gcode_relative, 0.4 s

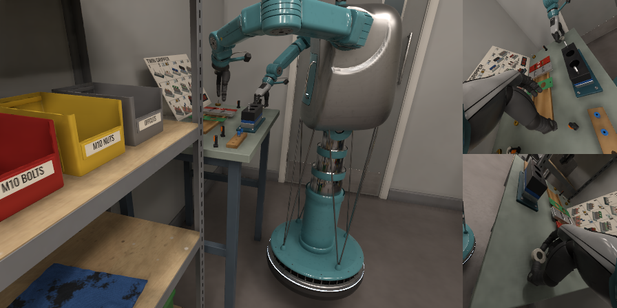R 327 -298 858, 0 0 -100, 65 76 0, 15, tips 17 25 106, 17 66 107, 6 43 71. L 461 137 1004, 0 0 -100, -27 96 0, 70, tips 15 -4 124, 21 -89 125, 4 -89 125. Base. Camera 286 1223 1210, 11 -92 -37, -99 -13 3

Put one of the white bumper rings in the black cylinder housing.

T1 G91 G1 X-0.1 Y0.2 Z11.6 A0.0 B0.0 C0.0 S10.8
T1 M100 (middle) 0.0 0.0 -3.0
T2 G91 G1 X0.0 Y0.0 Z0.0 A0.0 B0.0 C0.0 S70.4
